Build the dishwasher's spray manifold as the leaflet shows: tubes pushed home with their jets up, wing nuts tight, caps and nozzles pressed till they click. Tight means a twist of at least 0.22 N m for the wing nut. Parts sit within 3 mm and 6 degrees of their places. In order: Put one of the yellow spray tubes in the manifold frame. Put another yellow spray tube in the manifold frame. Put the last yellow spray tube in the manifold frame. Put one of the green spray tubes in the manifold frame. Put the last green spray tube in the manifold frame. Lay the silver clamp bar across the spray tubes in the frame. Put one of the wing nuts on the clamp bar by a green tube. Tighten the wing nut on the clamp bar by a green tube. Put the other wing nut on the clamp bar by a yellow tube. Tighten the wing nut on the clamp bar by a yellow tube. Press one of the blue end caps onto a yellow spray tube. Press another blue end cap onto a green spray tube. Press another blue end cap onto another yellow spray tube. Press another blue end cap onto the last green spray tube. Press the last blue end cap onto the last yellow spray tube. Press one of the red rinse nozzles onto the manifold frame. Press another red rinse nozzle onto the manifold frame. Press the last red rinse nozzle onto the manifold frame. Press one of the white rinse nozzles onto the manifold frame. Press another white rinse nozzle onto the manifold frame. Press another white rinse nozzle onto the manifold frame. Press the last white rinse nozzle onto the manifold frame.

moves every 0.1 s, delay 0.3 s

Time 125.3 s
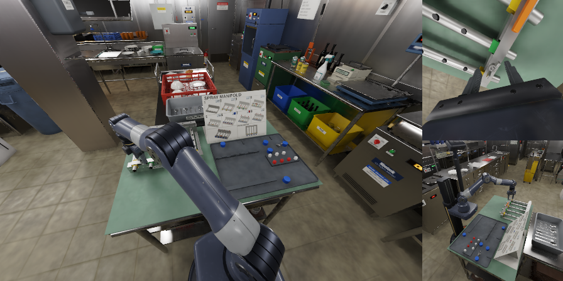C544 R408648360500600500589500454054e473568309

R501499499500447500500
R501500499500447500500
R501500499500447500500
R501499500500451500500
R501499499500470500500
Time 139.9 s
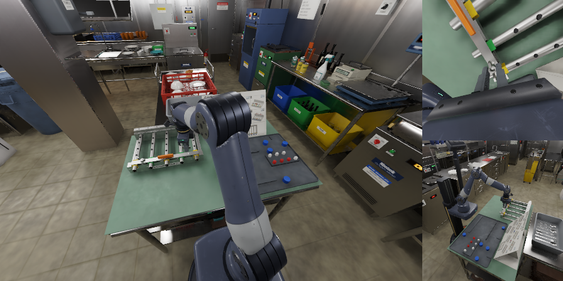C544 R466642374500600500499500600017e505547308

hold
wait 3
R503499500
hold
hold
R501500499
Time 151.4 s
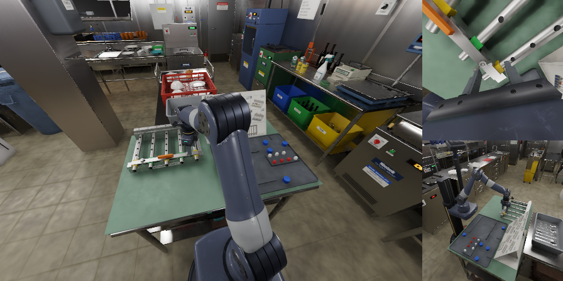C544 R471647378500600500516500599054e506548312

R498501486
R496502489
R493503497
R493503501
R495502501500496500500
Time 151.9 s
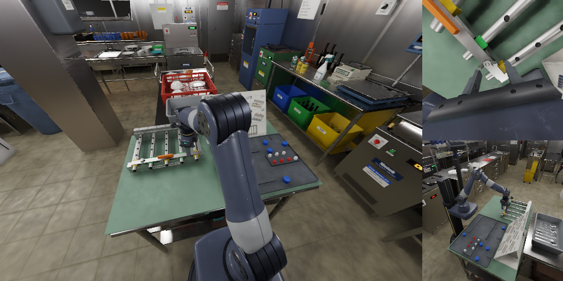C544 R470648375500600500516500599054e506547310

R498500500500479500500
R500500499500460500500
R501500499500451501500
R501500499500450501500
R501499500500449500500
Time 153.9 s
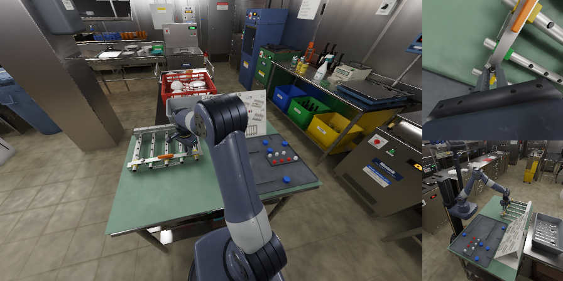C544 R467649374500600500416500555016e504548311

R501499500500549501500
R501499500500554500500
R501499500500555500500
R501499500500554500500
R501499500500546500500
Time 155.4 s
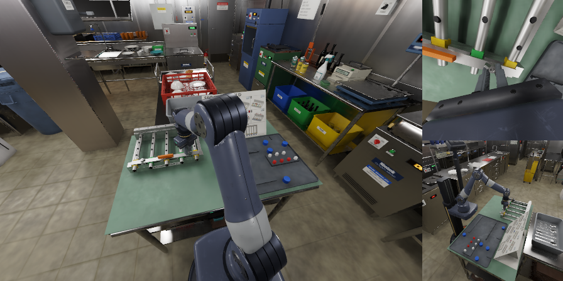C544 R467649374500600500569500572016e504548311

R501499500500519500500
R501499500501519500500
R501499500501519500500
R501499500500519501500
R501499500500520501500
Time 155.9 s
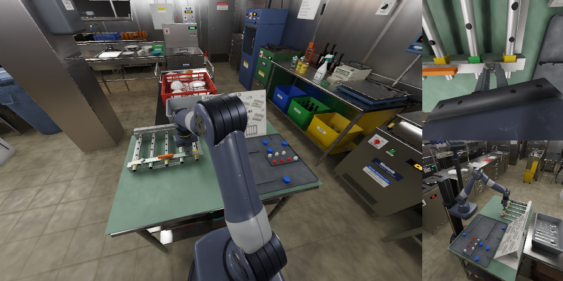C544 R467649374500600499590500545016e504549311

R501499500500520500500
R501499500500519500500
R501499499500519500500
R501499499500520500500
R501499499500520500500
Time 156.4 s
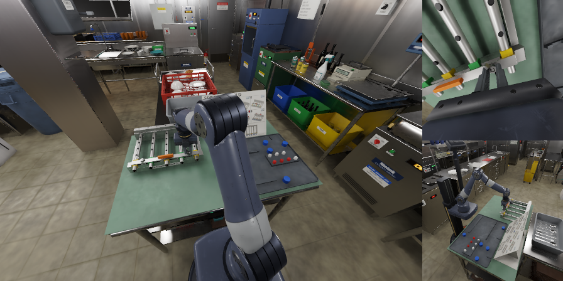C544 R467649374500600500599500511016e504548311

R501499499500520500500
R501499499500521500500
R501499499500520500500
R501499499500520500500
R501499499500521500500
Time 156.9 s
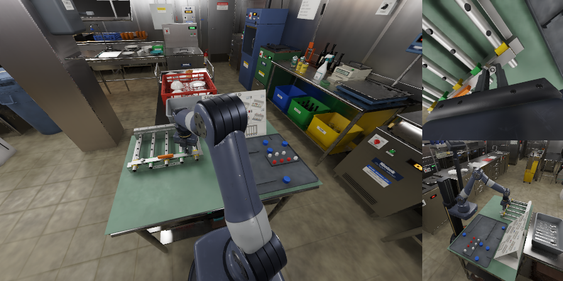C544 R467649374500600500598500481017e504548311

R501499499500521500500
R501499499500519500500
R501499500500513500500
hold
hold
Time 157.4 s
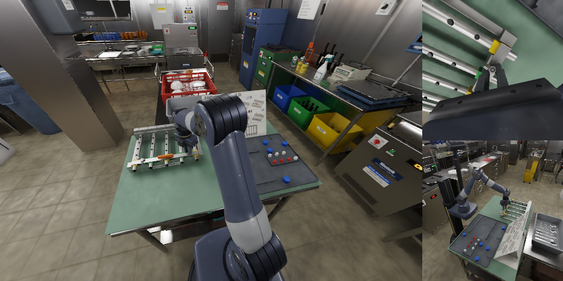C544 R467649374500600500584500446017e504548311

R501499499501504500537
hold
R501499499500502500500
hold
hold
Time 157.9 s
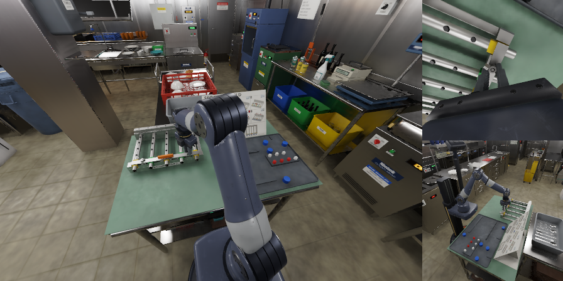C544 R467649374500600500578500438023e504548311

hold
R501499500500496500500
R501499500500478500500
R501500499500458500500
R501500499500448500500
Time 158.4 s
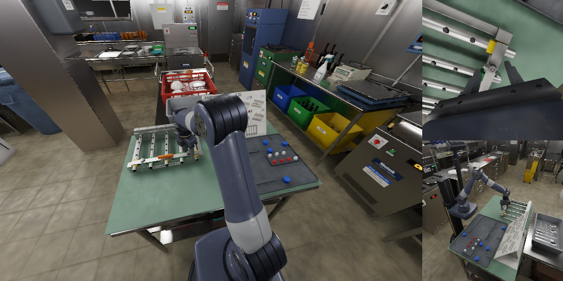C544 R467649374500600500577500437054e504548311

R501499499500447500500
R501499499500448500500
R501499499500446500500
R501499500500446500500
R501499500500447500500
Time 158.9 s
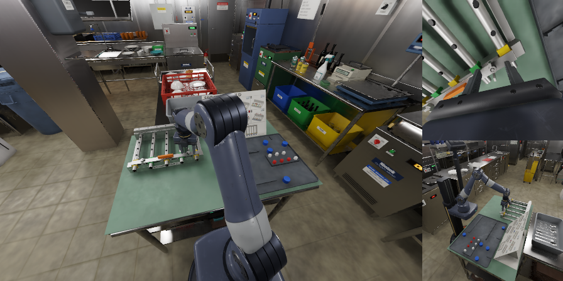C544 R467649374500600500600500503054e504548311

R501499499500447500500
R501499499500447500500
R501499499500446500500
R501500500500446500500
R501500500500446500500
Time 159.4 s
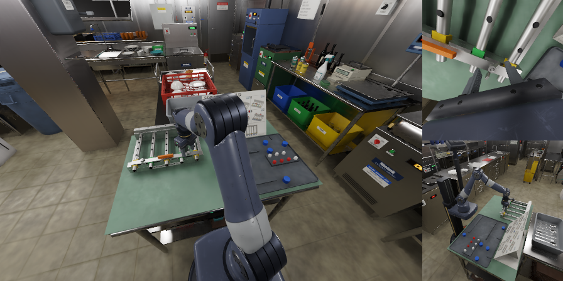C544 R467649374500600500559500580054e504548311

R501499499500447500500
R501499499500446500500
R500499499500451500500
R500499499500469500500
R501499499
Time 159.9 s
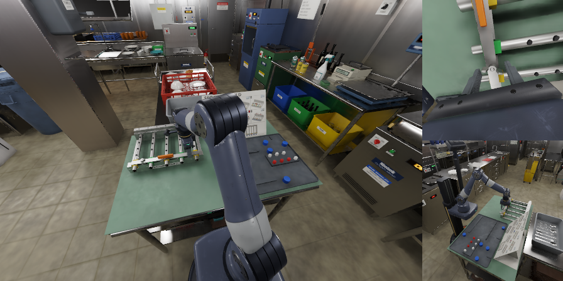C544 R467649374500600500454500589054e504548311

hold
R501500500500500501460
R501500500500500501460
R501499499500500500460
R501499499500500500460
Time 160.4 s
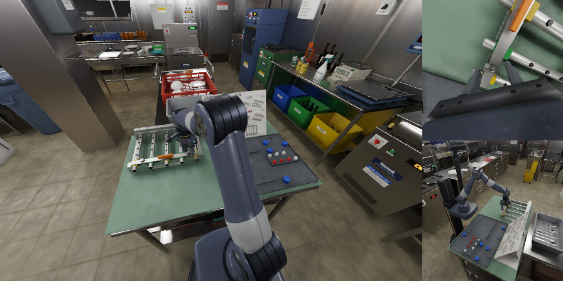C544 R467649374500600500418500558054e504548311

R501499499500500500465
hold
hold
hold
R501499499500503500500
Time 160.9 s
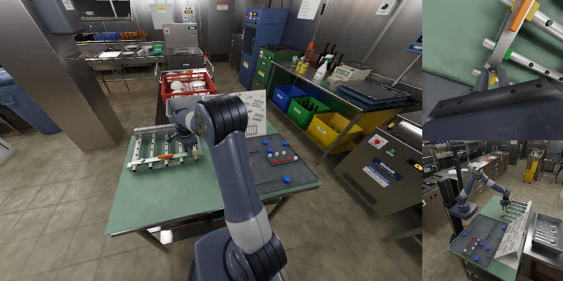C544 R467649374500600500418500558018e504548311

R501499500500512500500
R501499500500524500500
R501499500500532500500
R501499500501534500500
R501499500501536500500
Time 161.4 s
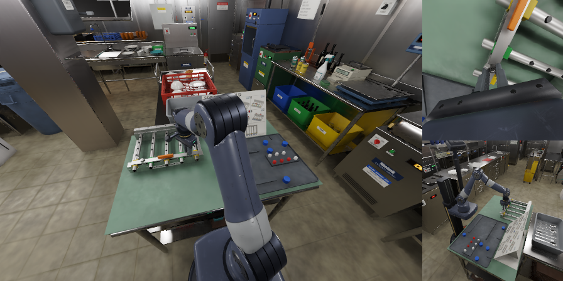C544 R467649374500600500421500562017e504548311

R500499499500535500500
R500499499500528500500
R501499499500495500500
hold
hold
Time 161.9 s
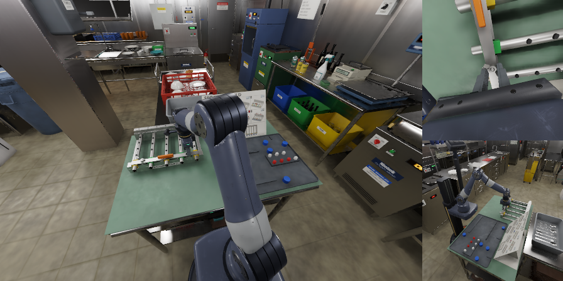C544 R467649374500600500470500595022e504548311

hold
hold
R501499500500505500500
R501499500500508500500
R501499499500500500500
hold
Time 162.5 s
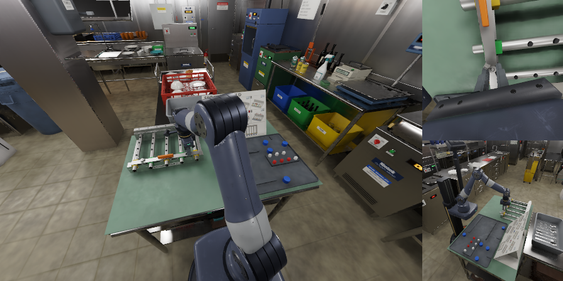C544 R467649374500600500460500592018e504548311

hold
hold
hold
R501499499500502500522
hold
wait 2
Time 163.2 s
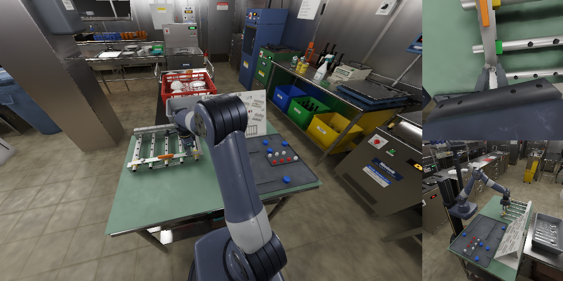C544 R467649374500600500459500591018e504548311

hold
hold
R501499500
R501491500
R502482500
R507477500500500499505
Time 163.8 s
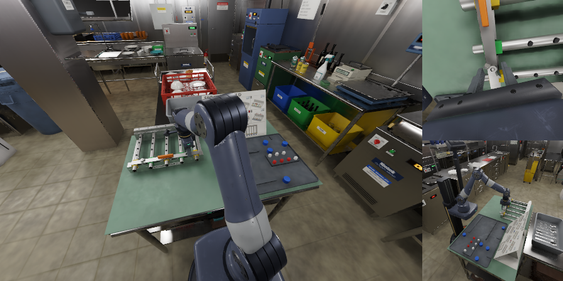C544 R467649374500600500461500592040e504548311

R514477502501501498500
R525485506501502496500
R535494509501503494497
R545500512501504493500
R552501514502504492500
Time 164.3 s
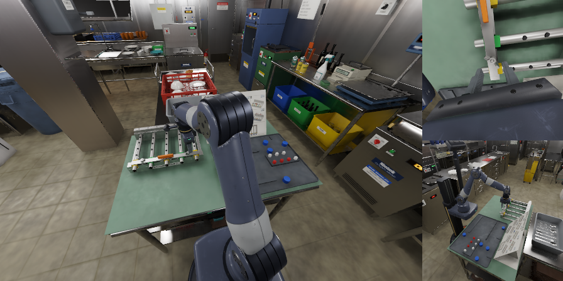C544 R470640375502600501461500592045e506546308

R556502515502505491500
R556503515502505491500
R557503515502505490500
R556503515502504490500
R555504515502504491500
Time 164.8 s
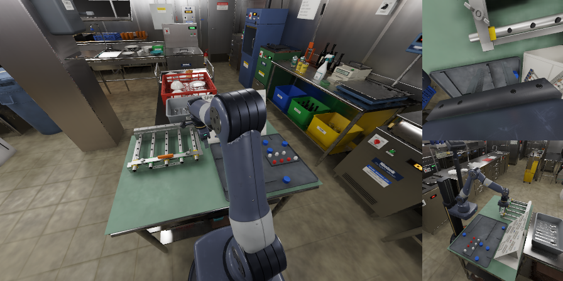C544 R490639381513599503467502594042e513545310

R555504514502505491500
R554503514502505491500
R555503514503505490500
R554503514503504490500
R554503515502504491500
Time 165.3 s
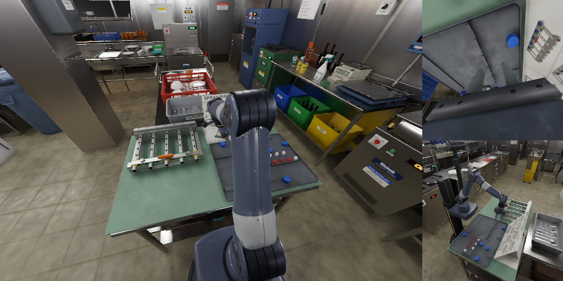C544 R523642391531595504477504597042e520547315

R555502515502505491500
R555502514502505490500
R554502514502504490500
R553502514503504491500
R551502513503505491500
